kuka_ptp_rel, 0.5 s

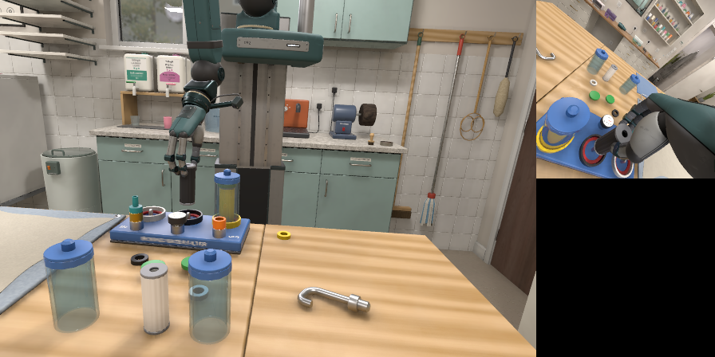R joints 24 64 127 -48 0, 435 -153 153, 0 0 -100, 91 -42 0, 28, tips 15 24 124, 21 68 126, 4 67 125. Torso joints 980. Base. Camera 1137 -35 325, -96 9 -26, 8 100 5

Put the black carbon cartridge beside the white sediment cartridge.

PTP_REL {A1 -3.50, A2 -2.68, A3 -13.05, A4 15.93, A5 -0.10}
GRIP(12.9)
SET_thumb({thumb_x 0.0, thumb_y 2.1, thumb_z -0.9})
SET_index({index_x 0.5, index_y -2.0, index_z -1.0})
